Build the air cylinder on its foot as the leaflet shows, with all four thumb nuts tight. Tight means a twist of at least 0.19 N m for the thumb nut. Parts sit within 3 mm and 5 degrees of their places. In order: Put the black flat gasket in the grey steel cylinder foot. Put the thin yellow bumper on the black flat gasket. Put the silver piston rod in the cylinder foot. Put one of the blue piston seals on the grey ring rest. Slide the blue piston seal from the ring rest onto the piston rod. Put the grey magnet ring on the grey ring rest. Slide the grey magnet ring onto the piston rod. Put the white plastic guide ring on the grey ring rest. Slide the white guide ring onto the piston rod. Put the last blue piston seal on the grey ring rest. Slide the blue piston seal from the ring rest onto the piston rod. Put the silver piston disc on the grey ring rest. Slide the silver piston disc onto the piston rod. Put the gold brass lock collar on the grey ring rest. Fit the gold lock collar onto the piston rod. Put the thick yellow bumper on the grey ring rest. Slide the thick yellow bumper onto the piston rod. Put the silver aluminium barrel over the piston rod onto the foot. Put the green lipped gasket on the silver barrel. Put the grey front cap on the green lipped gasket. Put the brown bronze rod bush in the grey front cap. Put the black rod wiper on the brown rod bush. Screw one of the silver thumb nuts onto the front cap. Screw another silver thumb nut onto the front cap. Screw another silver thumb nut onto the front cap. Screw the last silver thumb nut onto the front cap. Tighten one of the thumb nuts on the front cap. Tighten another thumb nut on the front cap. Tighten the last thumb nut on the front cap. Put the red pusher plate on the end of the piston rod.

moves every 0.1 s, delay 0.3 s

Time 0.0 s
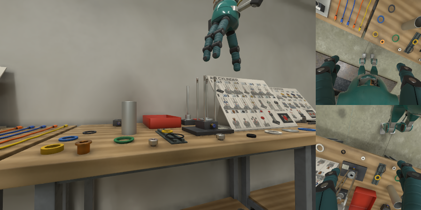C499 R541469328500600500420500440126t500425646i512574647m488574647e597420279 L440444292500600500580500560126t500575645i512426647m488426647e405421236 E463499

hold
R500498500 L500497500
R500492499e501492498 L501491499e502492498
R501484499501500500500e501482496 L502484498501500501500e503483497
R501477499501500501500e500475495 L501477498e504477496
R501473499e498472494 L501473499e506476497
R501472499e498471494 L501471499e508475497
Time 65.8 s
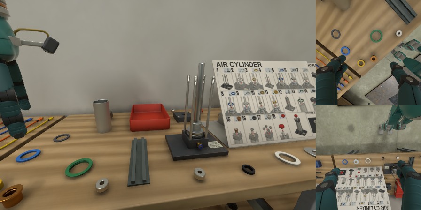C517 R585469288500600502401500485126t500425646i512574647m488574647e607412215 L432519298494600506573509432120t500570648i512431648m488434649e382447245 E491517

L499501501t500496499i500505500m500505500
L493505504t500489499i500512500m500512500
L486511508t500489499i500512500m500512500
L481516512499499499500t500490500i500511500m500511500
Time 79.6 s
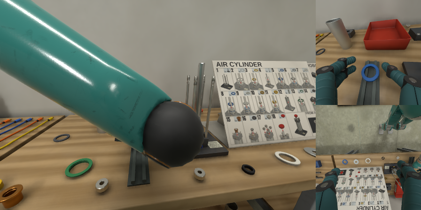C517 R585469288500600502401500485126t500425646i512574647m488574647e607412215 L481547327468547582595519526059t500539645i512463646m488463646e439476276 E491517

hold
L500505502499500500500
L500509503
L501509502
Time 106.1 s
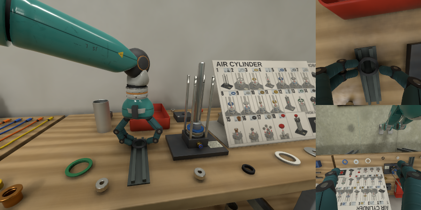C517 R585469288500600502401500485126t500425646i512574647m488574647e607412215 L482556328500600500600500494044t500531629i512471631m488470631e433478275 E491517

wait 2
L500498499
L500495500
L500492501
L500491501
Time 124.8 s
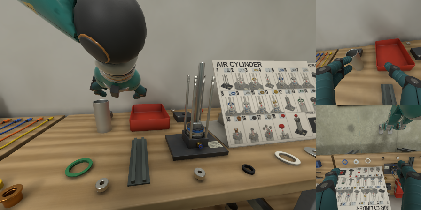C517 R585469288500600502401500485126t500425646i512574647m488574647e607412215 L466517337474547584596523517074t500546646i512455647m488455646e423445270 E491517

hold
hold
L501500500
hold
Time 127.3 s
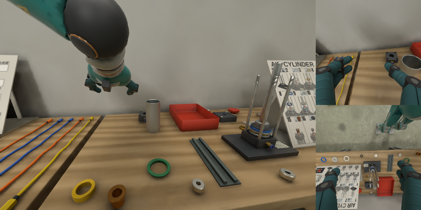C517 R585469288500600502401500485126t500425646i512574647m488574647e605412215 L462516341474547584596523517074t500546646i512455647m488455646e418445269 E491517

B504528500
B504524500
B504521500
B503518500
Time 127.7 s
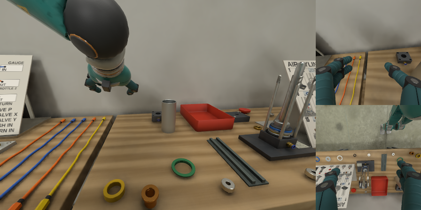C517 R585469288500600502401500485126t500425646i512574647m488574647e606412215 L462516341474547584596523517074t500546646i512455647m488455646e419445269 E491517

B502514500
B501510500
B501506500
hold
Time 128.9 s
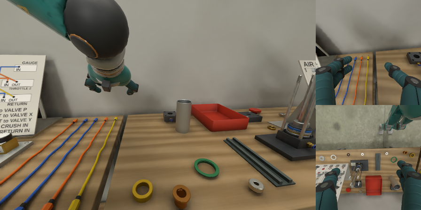C517 R585469288500600502401500485126t500425646i512574647m488574647e607412215 L462515341474547584596523517074t500546646i512455647m488455646e420445269 E491517

R513512504500498500500t500512500i500488500m500488500e521518506
R519519507500496500500t500511499i500489499m500489499e528527510
R523524509500493500500t500508499i500490499m500490499e527528511
R525525510500491500500t500506500i500489500m500489500e522524508
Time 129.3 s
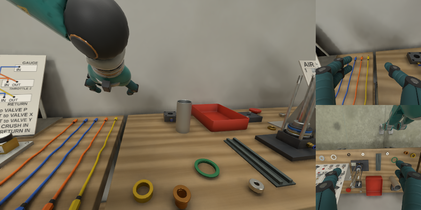C517 R588472289500600502401500484115t500433646i512565647m488565647e612415217 L462515341474547584596523517074t500546646i512455647m488455646e420445269 E491517

R528527511500489500500t500506500i500488500m500488500
R531533512500487499500t500506500i500487499m500487499
R534535512500485499500t500507500i500488494m500488494
R535535510500484500500t500508500i500487488m500487488
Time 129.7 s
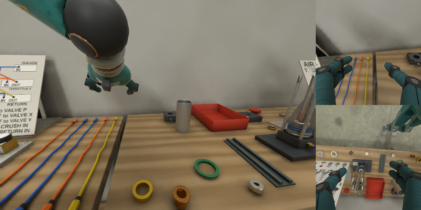C517 R599483293499600502404500471092t500443646i512552647m488552647e622427221 L462516341474547584596523517074t500546646i512455647m488455646e420445269 E491517

R536536509500484500500t500509499i500495493m500495493
R536537510500484499500t500509495i500496493m500496493
R535537512500483499500t500509492
R535536513500483499500t500507493
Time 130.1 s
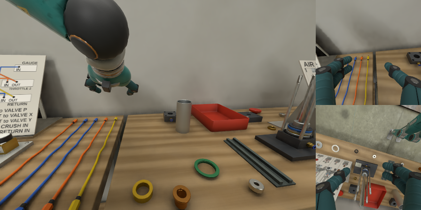C517 R614498298499600501414499450067t500452645i512536637m488536637e628436223 L462516341474547584596523517074t500546646i512455647m488455646e420445269 E491517

R535535513500483499500t500505493
R535536513500483499500t500504494
R535537515500484499500t500502499i500498499m500498499
R535538516500484499500t500503502i500496499m500496499
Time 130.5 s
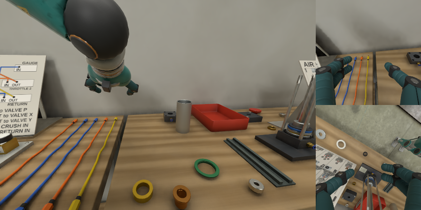C517 R630514303499600501429500429054t500462637i512534634m488534634e632448228 L462516341474547584596523517074t500546646i512455647m488455646e420445269 E491517

R535537516501485499500t500500499i500500499m500500499
R531534514501487499500t500500497i500501500m500501500
R527530512500488499500
R525527510500490499500
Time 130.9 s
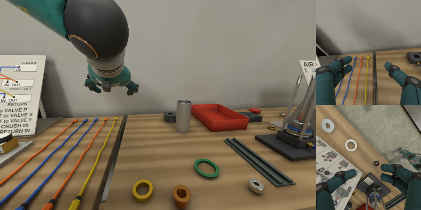C517 R645531309499600500448500414049t500466635i512532633m488532633e635467235 L462516341474547584596523517074t500546646i512455647m488455646e420445269 E491517

R523526509501492499500
R520524508501495499500
R516523506
R510520504
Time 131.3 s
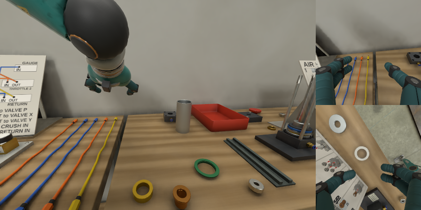C517 R656543314499600500462500407051t500465632i512533633m488533633e632479243 L462516341474547584596523517074t500546646i512455647m488455646e420445269 E491517

R504517502
R501510501
R500504500
hold
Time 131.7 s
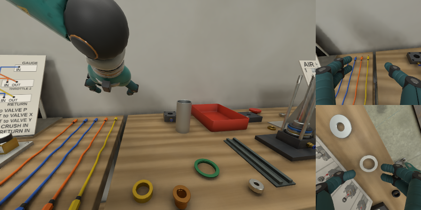C517 R661552316500600500464500407051t500465632i512533633m488533633e630485248 L462516341474547584596523517074t500546646i512455647m488455646e420445269 E491517

hold
hold
hold
hold
R500501500
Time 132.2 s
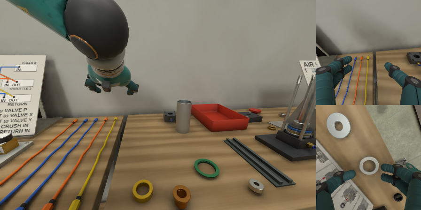C517 R661553316500600500464500407051t500465632i512533633m488533633e630485248 L462516341474547584596523517074t500546646i512455647m488455646e420445269 E491517

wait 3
R502505499
R503510499
R503511499
R503509500
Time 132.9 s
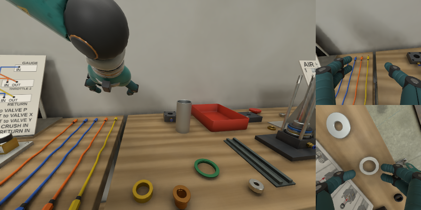C517 R661554316500600500464500407051t500465632i512533633m488533633e629486248 L462516341474547584596523517074t500546646i512455647m488455646e420445269 E491517

R501508500
R499507499
hold
R500502499
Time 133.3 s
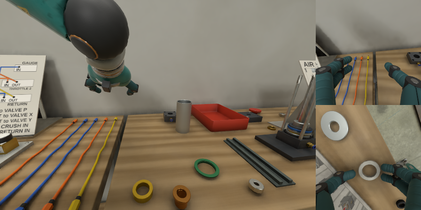C517 R662558315500600500464500407051t500465632i512533633m488533633e628488249 L462516341474547584596523517074t500546646i512455647m488455646e420445269 E491517

Ri500501501m500501501
hold
Rt500505498i500497498m500497498
Ri500496498m500496498
Rt500505498i500496498m500496498
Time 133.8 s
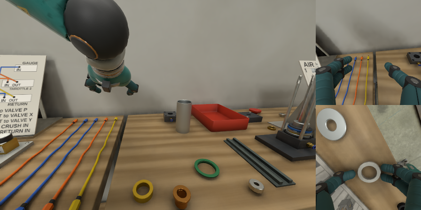C517 R662559315500600501464500407051t500465632i512533633m488533633e629488249 L462516341474547584596523517074t500546646i512455647m488455646e420445269 E491517

Ri500497499m500497499
R501500500t500497501i500495500m500499500
Ri500495500
Ri500495500
Rt500501500i500500499m500499500
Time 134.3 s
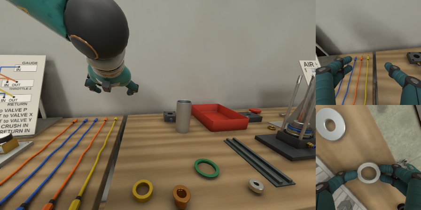C517 R662560315500600500464500407043t500469630i512529631m488530631e628489249 L462516341474547584596523517074t500546646i512455647m488455646e420445269 E491517

Rt500504499i500500499m500497499
hold
Rt500503498i500499500
Rt500504498i500496500m500496499
hold
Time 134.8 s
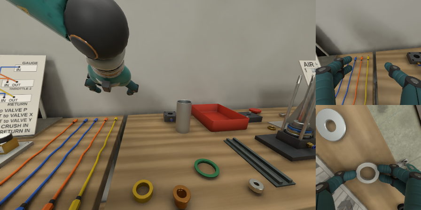C517 R662560315500600500464500407041t500469629i512526630m488528630e629489249 L462516341474547584596523517074t500546646i512455647m488455646e420445269 E491517

R500500500499500500500t500503499
hold
hold
R501501500m500498500
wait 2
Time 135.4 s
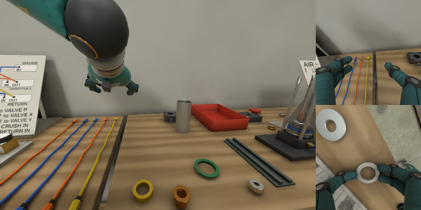C517 R662559315500600500464500407040t500469629i512526631m488527630e628489250 L462516341474547584596523517074t500546646i512455647m488455646e420445269 E491517

R500497500i500496498m500497500
R500492500
R500487500
R500485500
R500484500
R500482501
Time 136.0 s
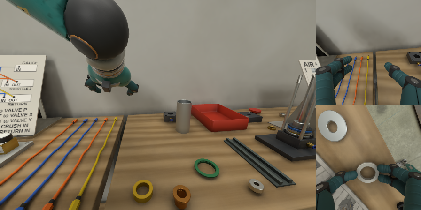C517 R662557315500600499463499407040t500469630i512525631m488527631e629487249 L462516341474547584596523517074t500546646i512455647m488455646e420445269 E491517

R499479502
R497477502
R495475503
R493474504
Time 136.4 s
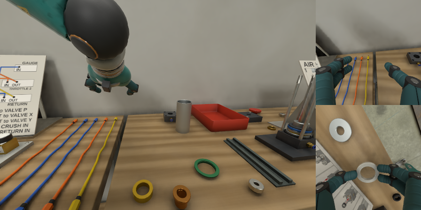C517 R662550315500600500464500407040t500469630i512525631m488526631e630483248 L462516341474547584596523517074t500546646i512455647m488455646e420445269 E491517

R493472505
R491470506
R489468507
R487466509
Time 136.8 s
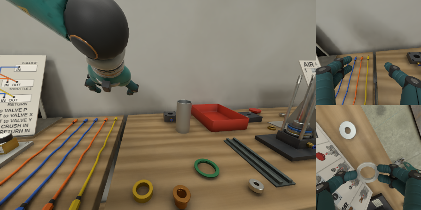C517 R660539317500600500464500407040t500469630i512525631m488526631e630478248 L462516341474547584596523517074t500546646i512455647m488455646e420445269 E491517

R484467511
R482468511
R480466511
R479463512
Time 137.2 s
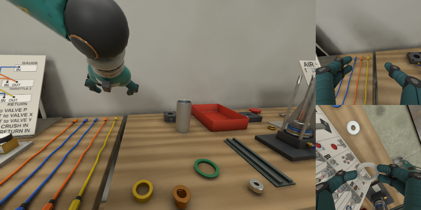C517 R655524320500600500464500407040t500469630i512525631m488526631e629472251 L462516341474547584596523517074t500546646i512455647m488455646e420445269 E491517

R472463514
R465464515
R461466516e487486516
R459468516e486481516
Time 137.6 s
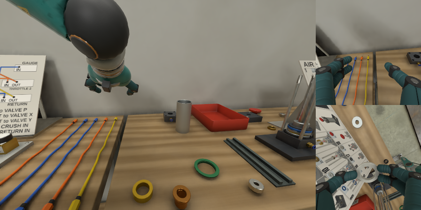C517 R646509325500600500463500407039t500469630i512525631m488526631e625467257 L462516341474547584596523517074t500546646i512455647m488455646e420445269 E491517

R455471515e485480514
R452475513e486480511
R449482508e489482507
R447490505e491486505
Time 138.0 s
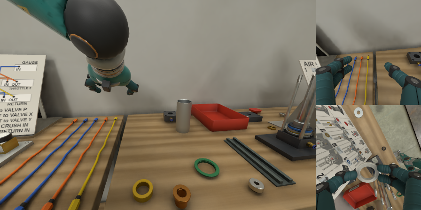C517 R629494332500600500463500407039t500469630i512525631m488526631e619460263 L462515341474547584596523517074t500546646i512455647m488455646e420445269 E491517

R446498504e492493506
R447507503
R451516501
R455521498
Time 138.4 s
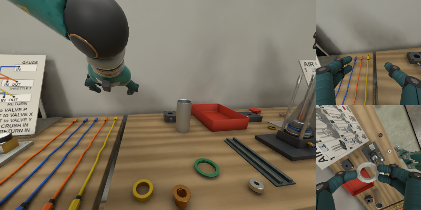C517 R606487336501600500463500407039t500469630i512525631m488526631e614454266 L462515341474547584596523517074t500546646i512455647m488455646e420445269 E491517

R460526495
R465529493
R470531493
R474532493
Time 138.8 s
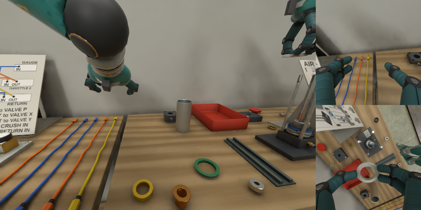C517 R585495335500600500464500407039t500469630i512525631m488526631e613457270 L462515341474547584596523517074t500546646i512455647m488455646e420445269 E491517

R478532493
R481532493
R483532493
R484531493
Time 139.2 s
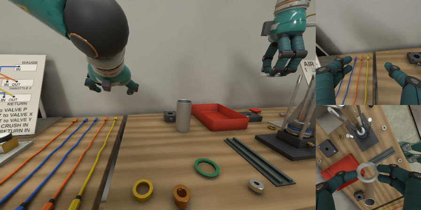C517 R572508332500600500463500407039t500469630i512525631m488526631e612463271 L462515341474547584596523517074t500546646i512455647m488455646e420445269 E491517

R486531495
R487530497
R489530496
R492528496
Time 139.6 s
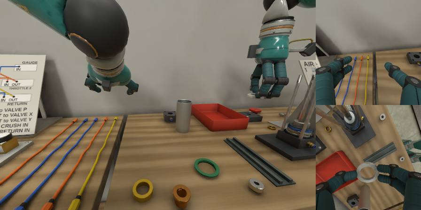C517 R565522329500600500464500407039t500469630i512525631m488526631e612469272 L462515341474547584596523517074t500546646i512455647m488455646e420445269 E491517

R495527496
R497525497
R498524498
R499523500
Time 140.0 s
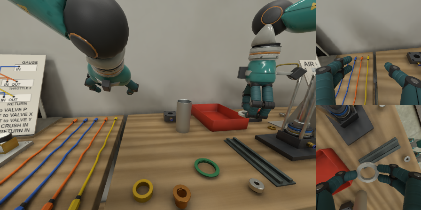C517 R561535328500600499464500407039t500469630i512525631m488526631e611474273 L462515341474547584596523517074t500546646i512455647m488455646e420445269 E491517

R500520500
R499517500
R499515500
R499515501
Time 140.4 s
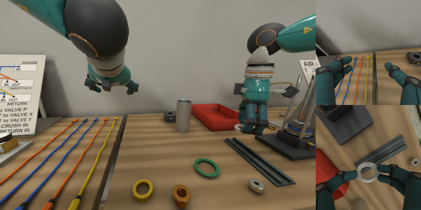C517 R560545327500600499464499407039t500469630i512525631m488526631e611479273 L462515341474547584596523517074t500546646i512455647m488455646e420445269 E491517

R500513501
R501511500
R501510500
R501508500
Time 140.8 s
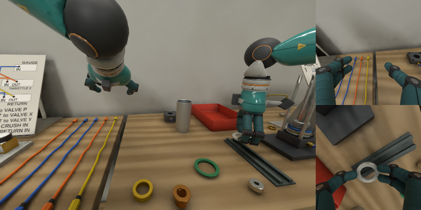C517 R560552327500600499464499407039t500469630i512525631m488526631e610482274 L462515341474547584596523517074t500546646i512455647m488455646e420445269 E491517

R500504500
hold
R500501500
hold
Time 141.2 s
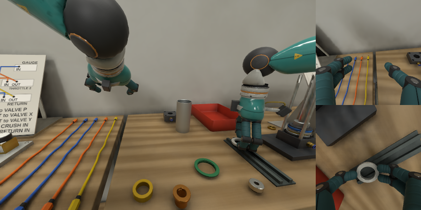C517 R560556328500600500464500407039t500469630i512525631m488526631e610483274 L462515341474547584596523517074t500546646i512455647m488455646e420445269 E491517

Rt500502500i500497499m500498499
Rt500501500i500499500m500499500
Rt500499500i500501500m500501500
Rt500498500i500503500m500502500
Rt500496500i500504500m500504500
Rt500495501i500505500m500505500
Rt500498502i500506502m500505502
Rt500500501
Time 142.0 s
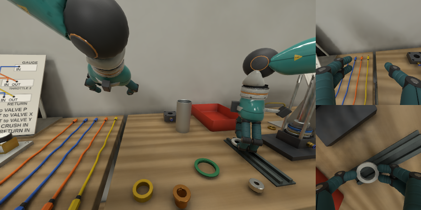C517 R560556327500600499464500407043t500467630i512527631m488528630e610483274 L462515341474547584596523517074t500546646i512455647m488455646e420445269 E491517

Ri500503501
R499500500t500501500
R499499501t500501500
R499495501
R499491500
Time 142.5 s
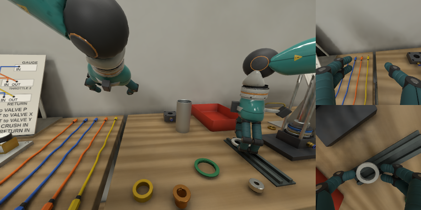C517 R560556328500600500464500407051t500465631i512533632m488533632e609483274 L462515341474547584596523517074t500546646i512455647m488455646e420445269 E491517

R500488499
R501487500
R501484501
R502482501
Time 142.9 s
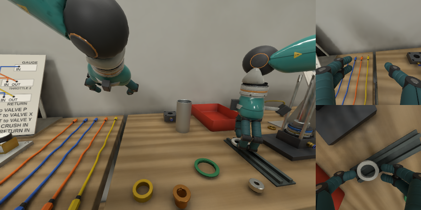C517 R560553328500600500464500407050t500466631i512533632m488533632e610482274 L462515341474547584596523517074t500546646i512455647m488455646e420445269 E491517

R503480501
R503478501
R504476500500499500500
R505476498500498500500
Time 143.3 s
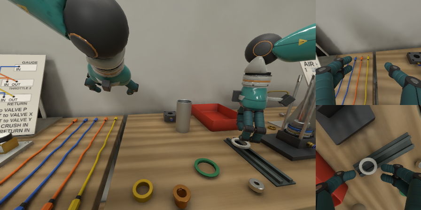C517 R560546328500600500463500407050t500466631i512533632m488533632e611478273 L462515341474547584596523517074t500546646i512455647m488455646e420445269 E491517

R507474498500497500500
R510471500500497500500
R512469500500496500500
R514467501500495500500
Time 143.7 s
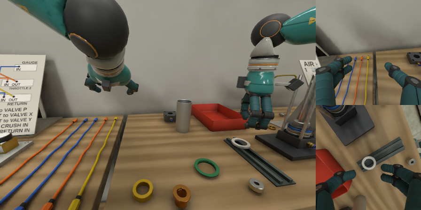C517 R562536328500600500465500406050t500466631i512533632m488533632e612473272 L462515341474547584596523517074t500546646i512455647m488455646e420445269 E491517

R518467501500494500500
R523468502500494500500
R526467502499493500500
R527467501499493500500
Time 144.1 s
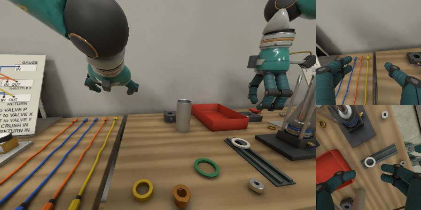C517 R568522328500600500472500404050t500466631i512533632m488533632e615467269 L462515341474547584596523517074t500546646i512455647m488455646e420445269 E491517

R531469502500492500500
R536472503500491500500
R542475503500491499500
R547479502500491499500
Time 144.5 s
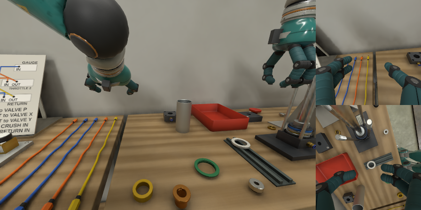C517 R579507328499600500482500402050t500466631i512533632m488533632e618461265 L462515341474547584596523517074t500546646i512455647m488455646e420445269 E491517

R549483501500490500500
R551487501500490500500
R551492503501491499500
R550497504501491499500
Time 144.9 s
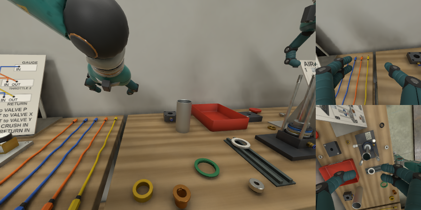C517 R598497329499600500496500400050t500466631i512533632m488533632e621458260 L462515341474547584596523517074t500546646i512455647m488455646e420445269 E491517

R548502505500491499500
R545505506500492499500
R541507505500494500500
R537508503500495500500
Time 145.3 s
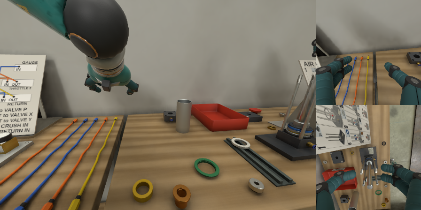C517 R620494331499600500510500401050t500466631i512533632m488533632e621457259 L462515341474547584596523517074t500546646i512455647m488455646e420445269 E491517

R532509503500495499500
R528509502501496499500
R523508502501498499500
R519507501500499499500
